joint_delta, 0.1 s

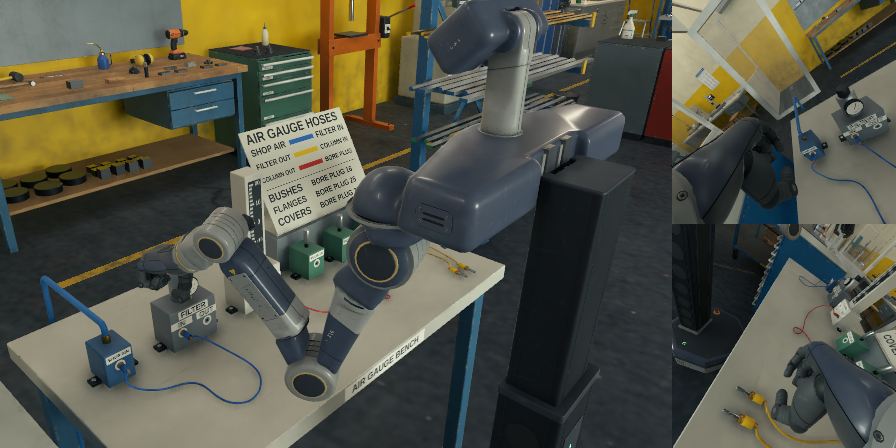R joints 82 64 -82 56 98 -98 -106, 360 -471 84, -9 0 -100, 15 99 -1, 10, tips 17 29 106, 17 65 108, 7 44 74, -10 41 66, -21 39 59. L joints 18 29 16 121 12 -100 -17, 468 367 270, 25 4 -97, -95 -17 -25, 12, tips 17 -28 107, 18 -66 108, 7 -44 74, -10 -40 66, -21 -39 59. Torso joints 682. Base. Camera -364 843 850, 60 -68 -43, -74 -67 1

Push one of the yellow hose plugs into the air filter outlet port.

R503499502503501500498500t500501500i500500500m500500500r500500499l499500500 L500500500500500500500499t499500500i500500500m500500500r500500500l500500499 B497464501
